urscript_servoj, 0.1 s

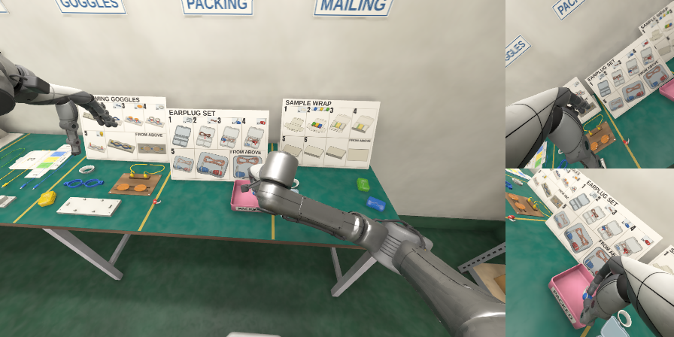R joints 44 24 -56 119 22 -92 57, 569 21 109, 0 1 -100, 93 37 1, 0, tips 18 38 123, 19 61 124, 7 48 72, -11 45 63. L joints 26 75 8 131 73 -98 44, 525 424 356, 0 0 -100, -100 0 0, 104, tips 9 10 133, 25 -112 135, 6 -113 135, -11 -113 131. Torso joints 674. Base. Head 3 43. Camera 138 7 628, 73 4 -68, 6 -100 0
servoj([0.7750, 0.4110, -0.9705, 2.0770, 0.3844, -1.6134, 0.9929]) # right
rq_move(254) # right
set_thumb([0.018, 0.038, 0.123]) # right
set_index([0.019, 0.061, 0.124]) # right
set_middle([0.007, 0.048, 0.072]) # right
set_ring([-0.011, 0.045, 0.063]) # right
servoj([0.4511, 1.3007, 0.1421, 2.2897, 1.2777, -1.7190, 0.7720]) # left
rq_move(0) # left
set_thumb([0.009, 0.010, 0.133]) # left
set_index([0.025, -0.112, 0.135]) # left
set_middle([0.006, -0.113, 0.135]) # left
set_ring([-0.011, -0.113, 0.131]) # left
set_torso([0.674])
set_base([0.000, 0.000, 0.0000])
set_head([0.0599, 0.7502])

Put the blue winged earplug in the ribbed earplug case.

servoj([0.7219, 0.4471, -0.9436, 2.1354, 0.3253, -1.7142, 1.0812]) # right
rq_move(255) # right
set_thumb([0.018, 0.042, 0.121]) # right
set_index([0.020, 0.057, 0.122]) # right
set_middle([0.007, 0.047, 0.072]) # right
servoj([0.4515, 1.3012, 0.1411, 2.2895, 1.2770, -1.7194, 0.7718]) # left
set_base([0.000, 0.000, 0.0004])
